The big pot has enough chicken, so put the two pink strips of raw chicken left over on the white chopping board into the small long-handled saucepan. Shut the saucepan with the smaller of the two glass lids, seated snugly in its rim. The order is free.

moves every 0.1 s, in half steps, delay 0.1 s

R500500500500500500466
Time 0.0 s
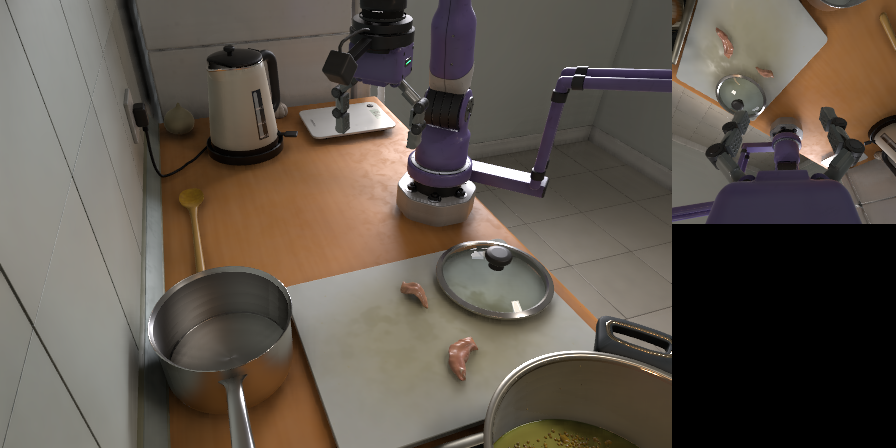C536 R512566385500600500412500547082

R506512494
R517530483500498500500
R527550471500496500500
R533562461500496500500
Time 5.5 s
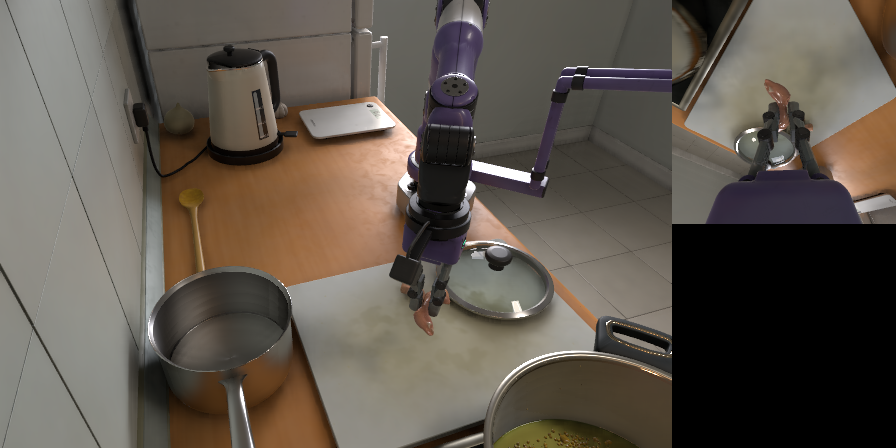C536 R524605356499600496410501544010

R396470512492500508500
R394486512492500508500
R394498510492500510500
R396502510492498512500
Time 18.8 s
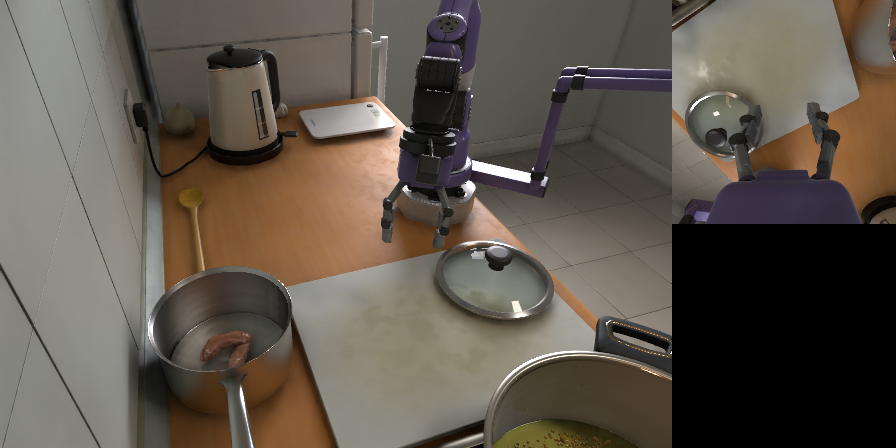C536 R530599380492596473401494509056

R599514535500476494500
R595520533502474494500
R587518531502474494500
R575514529502476494500
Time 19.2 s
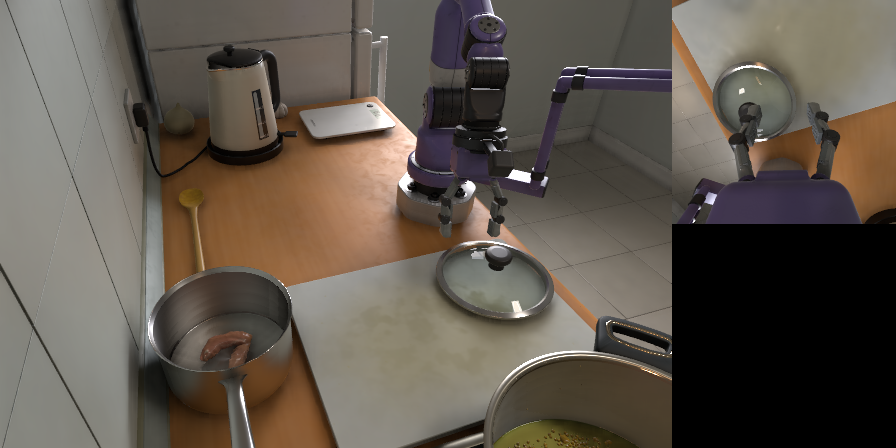C536 R550602387500596472400497491056

R559512522502480494500
R545510516500484496500
R526504509
hold
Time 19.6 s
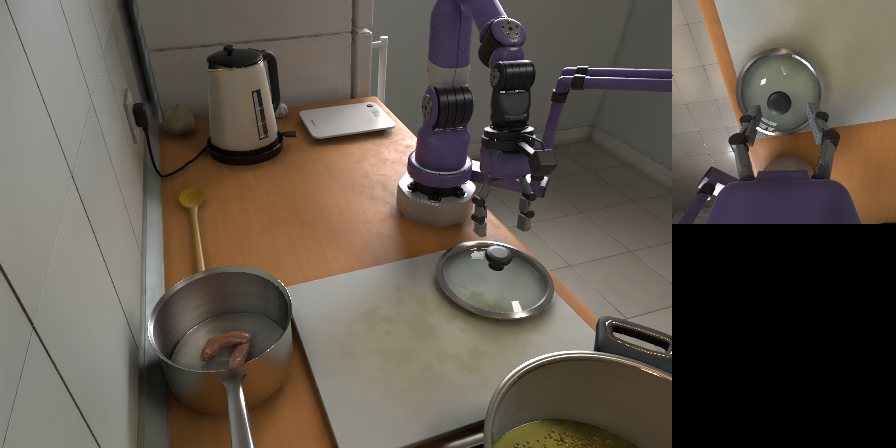C536 R560604391505596472402499480056

hold
hold
hold
R504524500
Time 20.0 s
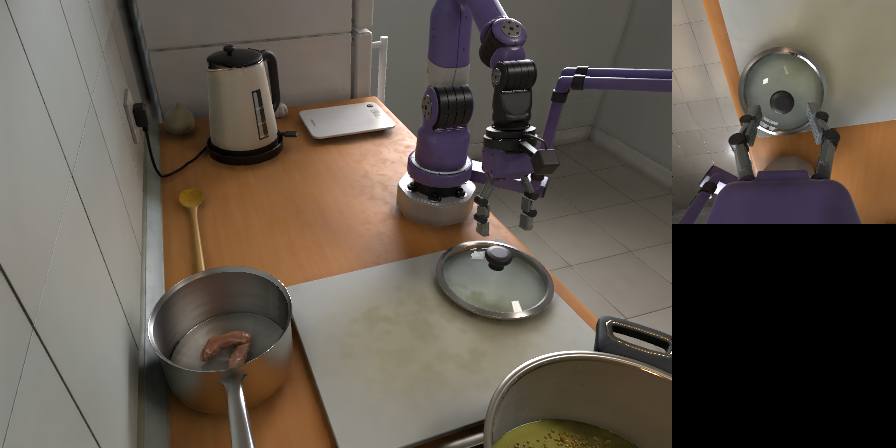C536 R560604391505596472402500480056

R506550500502498500500
R504556502
R504552504500498500500
R504538504
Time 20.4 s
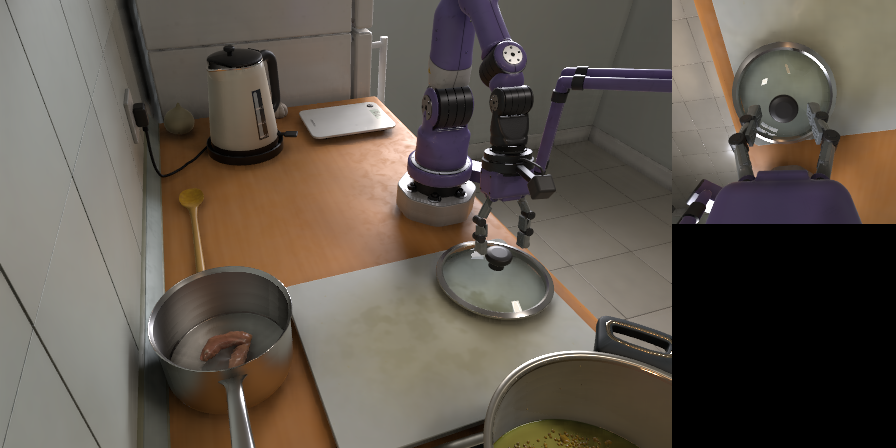C536 R561616391506596473402500479056

R502524502
R500512500
R500504500
hold
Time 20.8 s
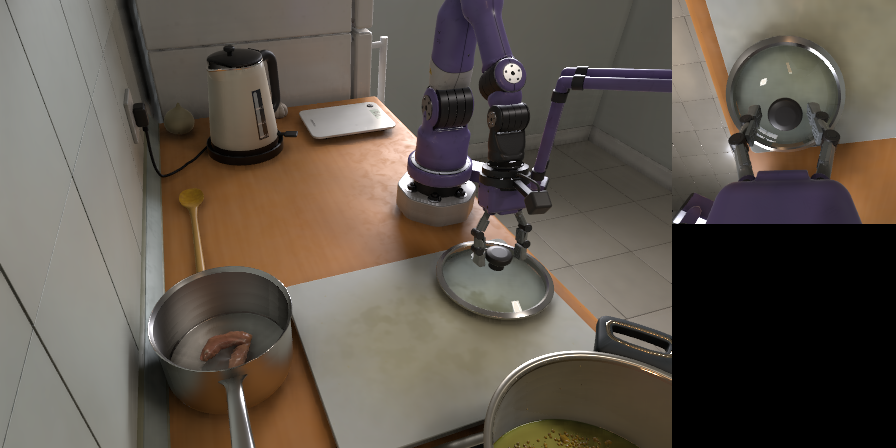C536 R562619392506596473402500478056

hold
R500500500500500500460
R500500500500500500460
R500500500500500500460
hold
R500500500500500500460
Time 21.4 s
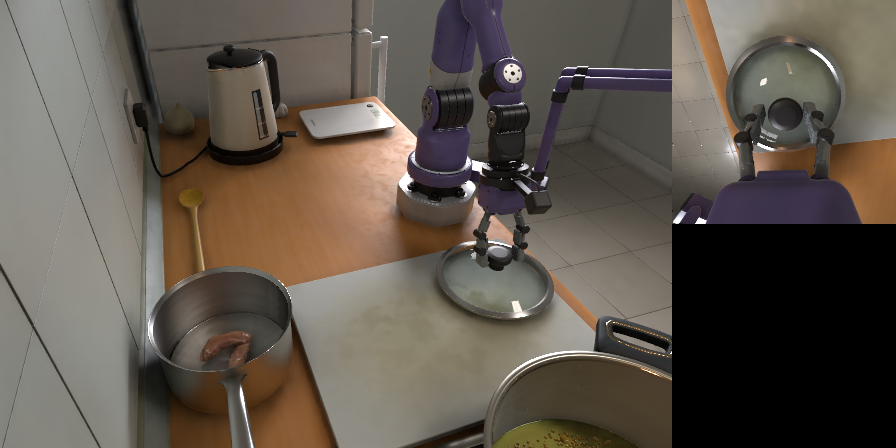C536 R562619392506596473402500478040

R500502500500500500490
R500494500500500500490
R500482500500500500490
R496466498
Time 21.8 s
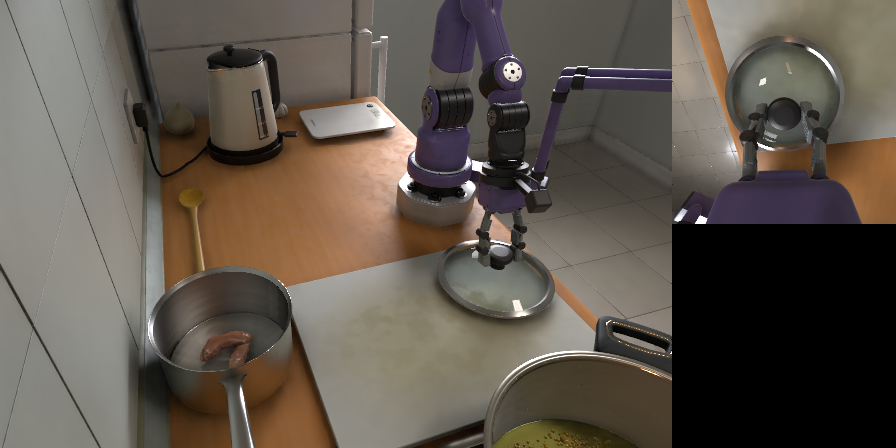C536 R562617392506596473402500478040

R488452496498504500500
R484444493500506500500
R482446489500508500500
R486462492500508500500
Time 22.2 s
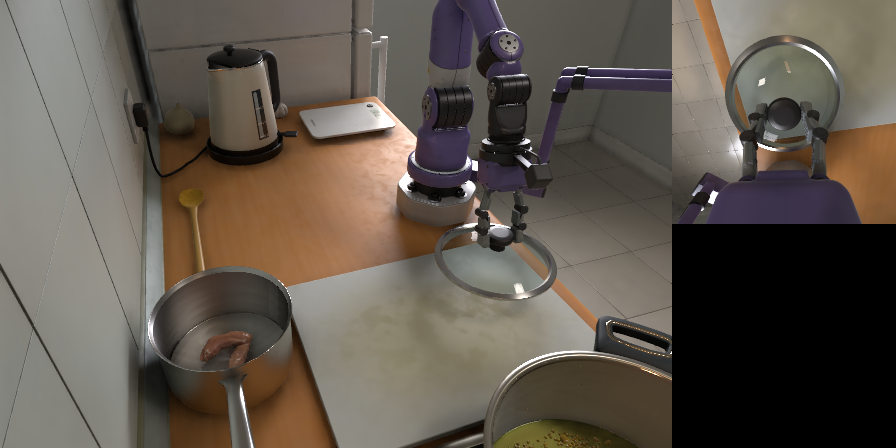C536 R559607391505596473402500481040

R492484496
hold
hold
hold
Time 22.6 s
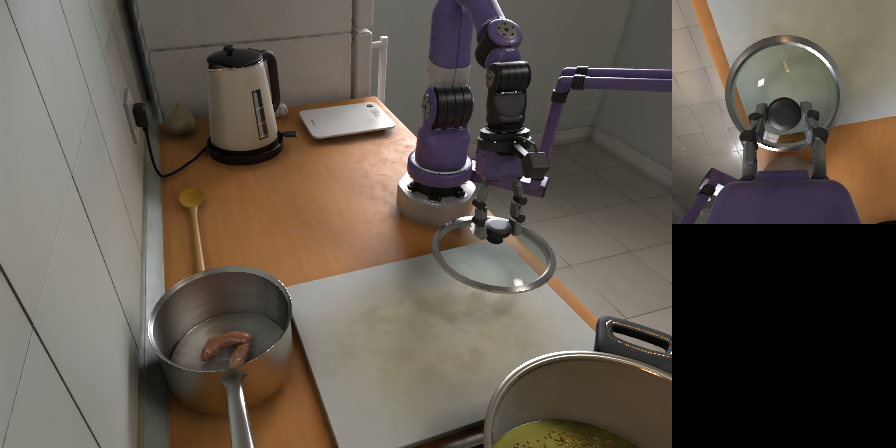C536 R558604390504596473401500484040

R480482493500510500500
R456464486500522500500
R437456480498530500500
R425452475498534500500
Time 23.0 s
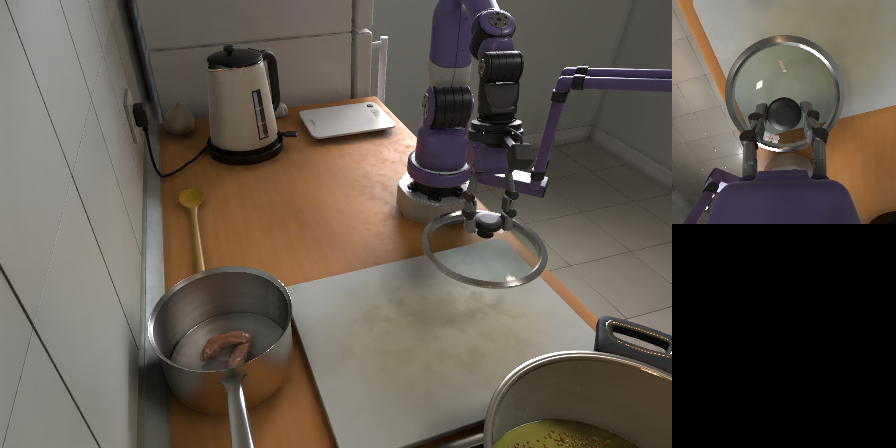C536 R551599388502596473400500495040

R417454473500536502500
R411458469500538502500
R407468467500538502500
R403478465500536502500
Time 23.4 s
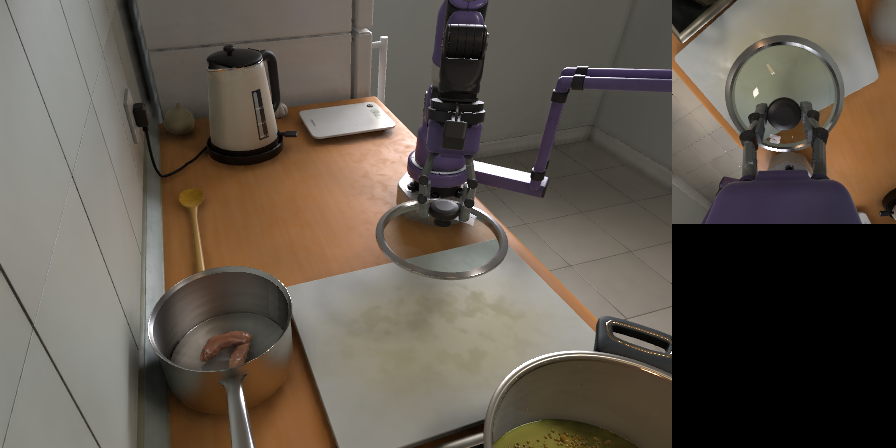C536 R533590382495596474402501522040

R399488464498532502500
R395496466498530502500
R391500468498528502500
R389500466498526502500
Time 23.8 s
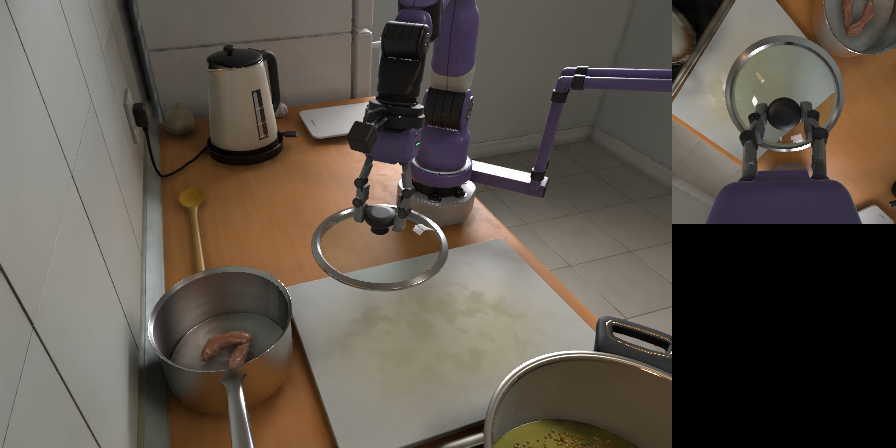C536 R507588374488596476412501547040

R393498464500522502500
R395496462500520502500
R397496462498518502500
R401496465498516502500
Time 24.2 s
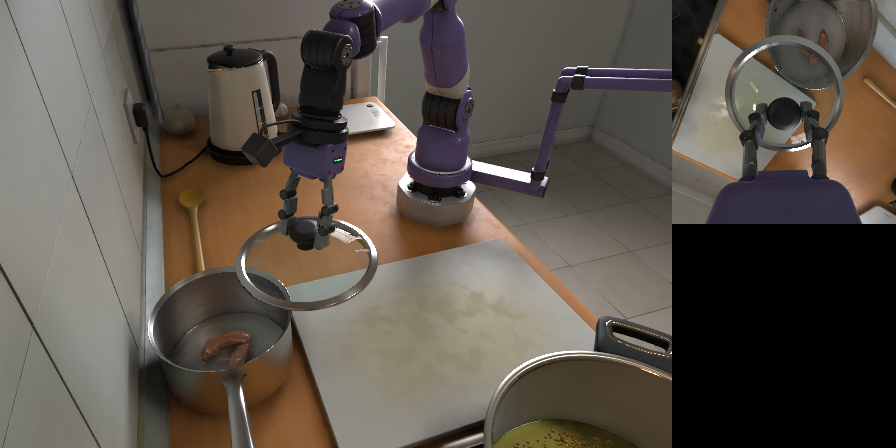C536 R484588366485596479420500560040

R413498467498514502500
R427498471498512502500
R445498478498508502500
R463500485498504502500
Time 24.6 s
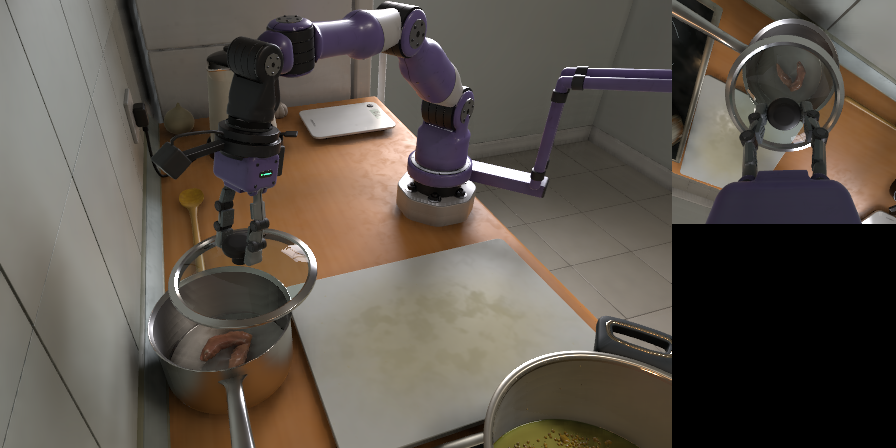C536 R468588360483596480425501567040

R480500491
R494498496500500502500
hold
R500498500
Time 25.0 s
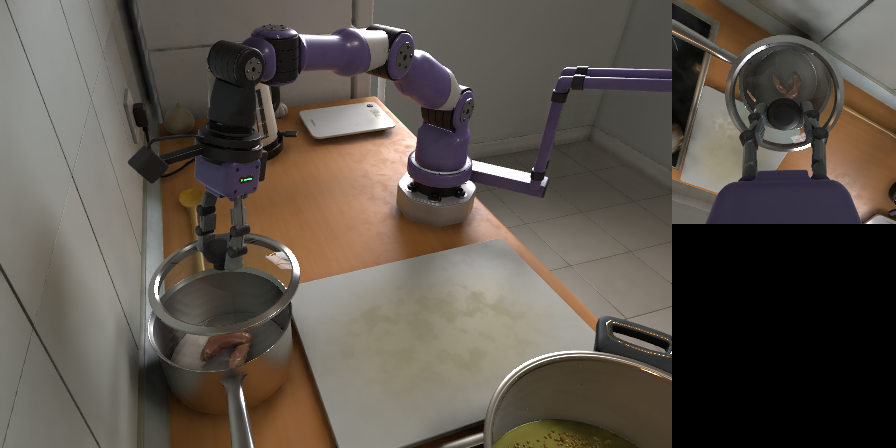C536 R465588359481596480426500567040

hold
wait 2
R496510498
R492522494
R488530492
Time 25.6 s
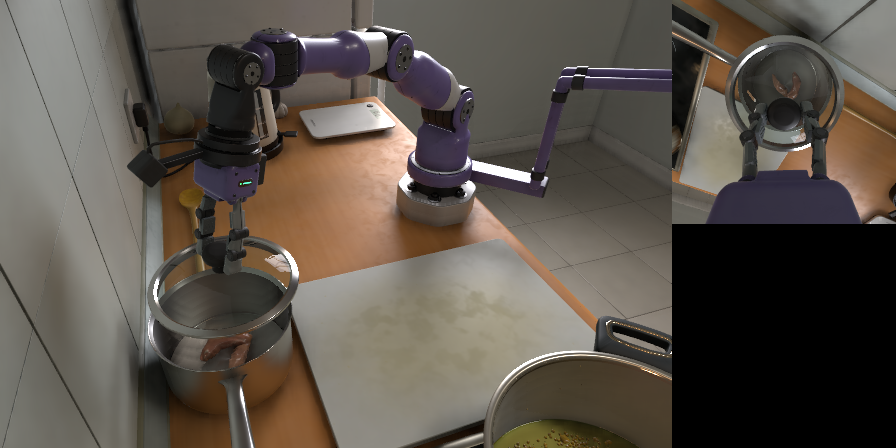C536 R465590359481596480426500567040

R488532492500502500500
R492528494
R498522498
R500518500
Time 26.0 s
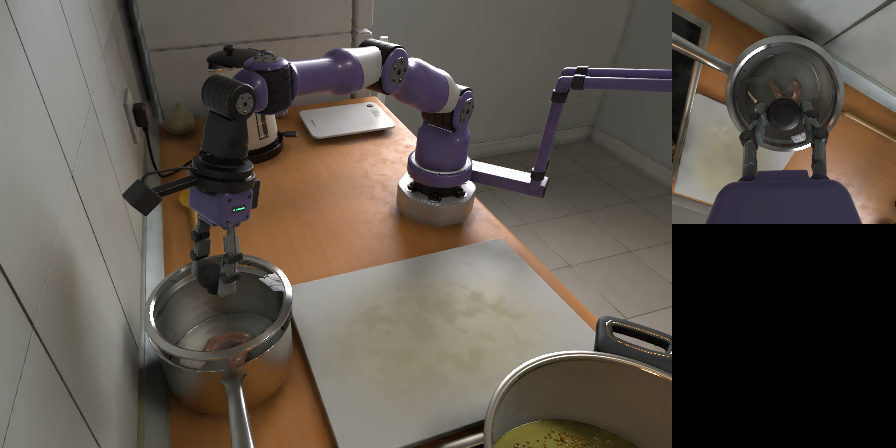C536 R463597357481596480426500568040

R500512498
R500510498
R500510500
R500506500
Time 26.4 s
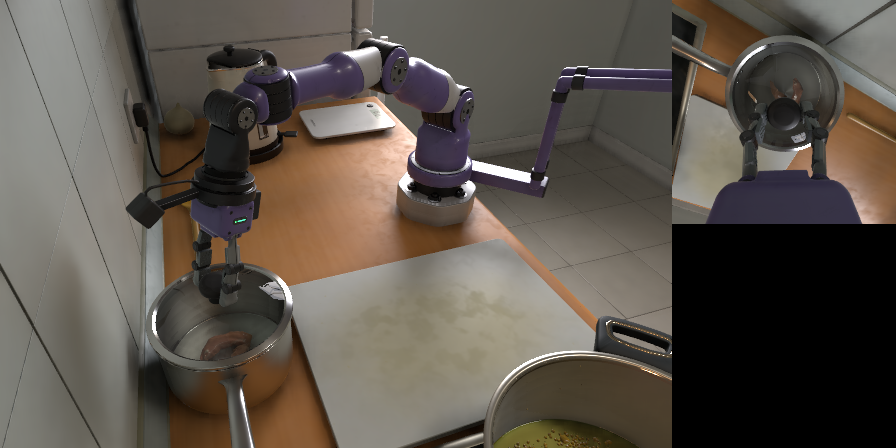C536 R463600357481596480426500568040

R502504500
hold
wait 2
R500506500500500498530
hold
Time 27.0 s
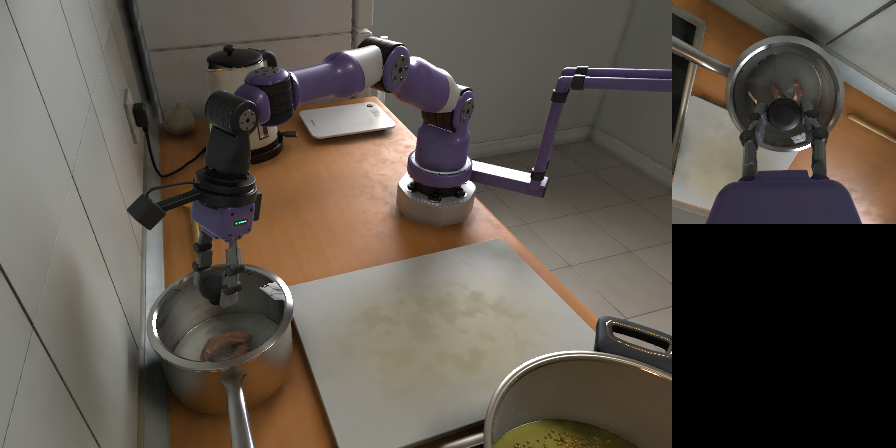C536 R463600357481596480427500568040

hold
hold
hold
hold
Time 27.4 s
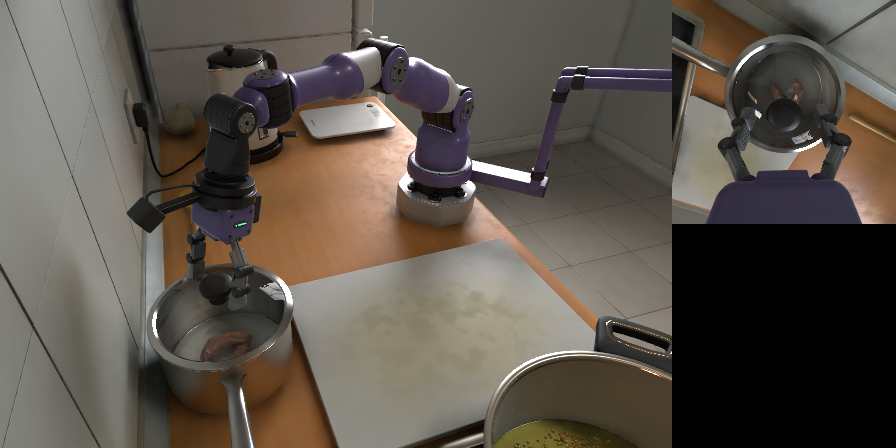C536 R463601357482596480427500568070

R502490502
R504470502
R510450510502500500500
R521438523504500498500
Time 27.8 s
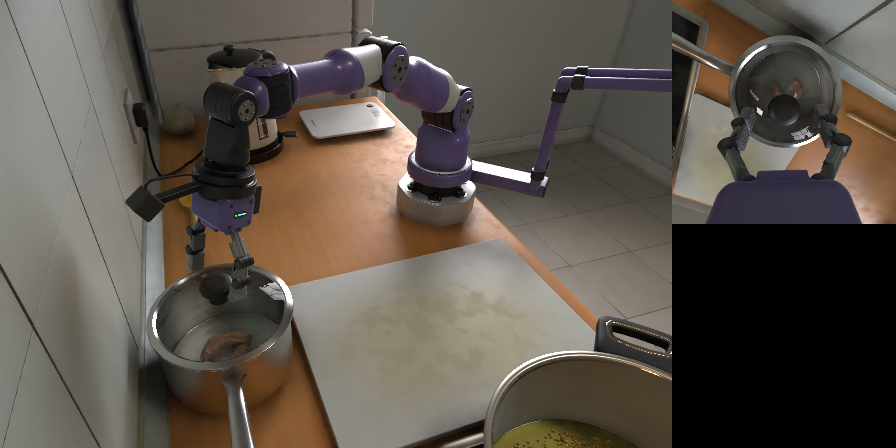C536 R464594358482596480427500568070

R533442535504500496500
R539456543506500494500
R537470541506500494500
R531478535504500496500
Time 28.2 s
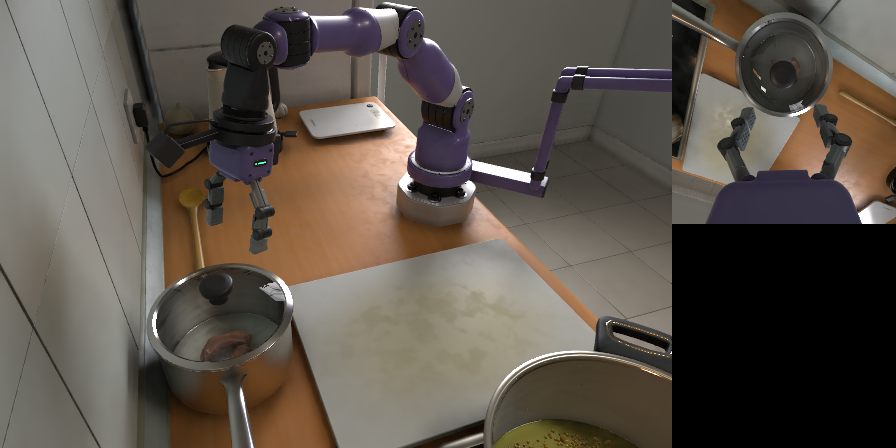C536 R471584366485597483426500568070

R521484525504500496500
hold
R502500502
hold
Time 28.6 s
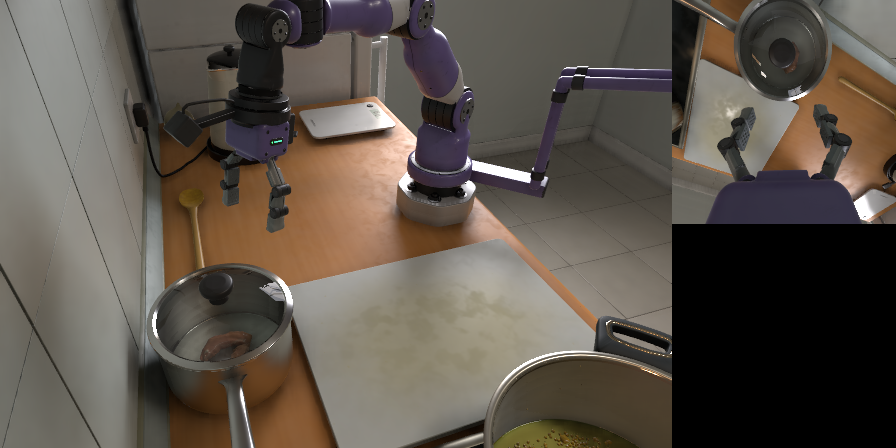C536 R474582369486598485426500568070

hold
hold
hold
hold
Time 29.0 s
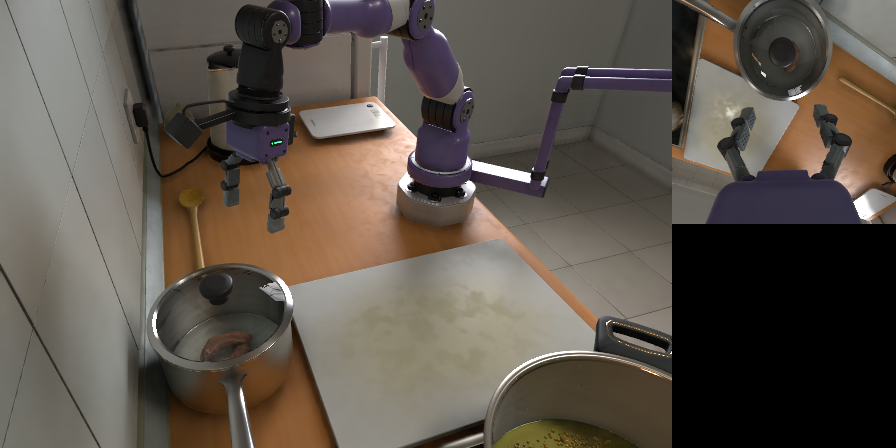C536 R474582369486598485426500568070

hold
hold
hold
hold
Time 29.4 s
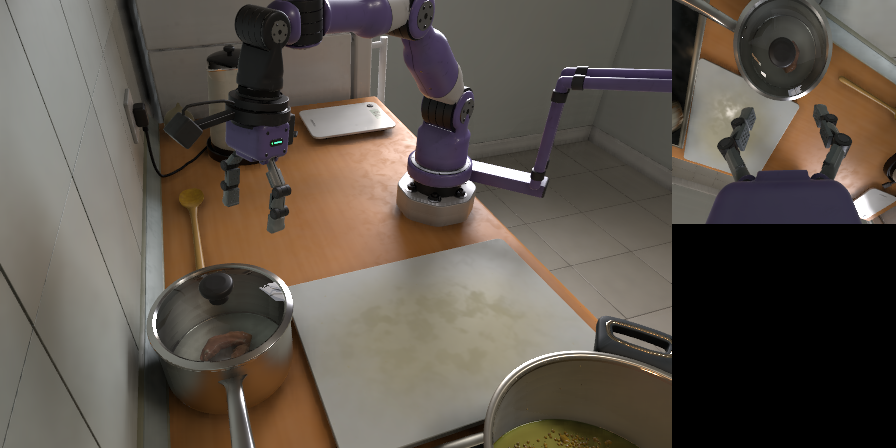C536 R474582369486598485426500568070

done
